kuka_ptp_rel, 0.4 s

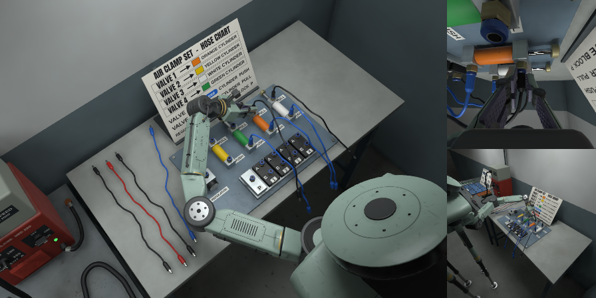R joints -33 90 82 82 -133 -70 -118, 758 -262 936, -21 -76 -62, 96 -27 0, 14. Torso joints 617. Base. Camera 134 390 2236, 38 -31 -87, -69 -72 -5

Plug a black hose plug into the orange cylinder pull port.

GRIP(0.0)
